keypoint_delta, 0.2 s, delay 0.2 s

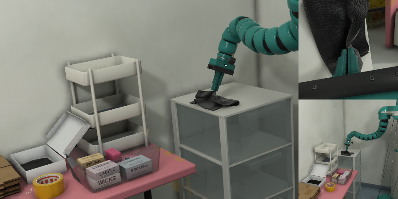R 235 512 1952, -38 92 -14, -81 -40 -43, 3. Camera 679, -3 26 96, 99 10 0

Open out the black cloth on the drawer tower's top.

R575500543477489487486489492
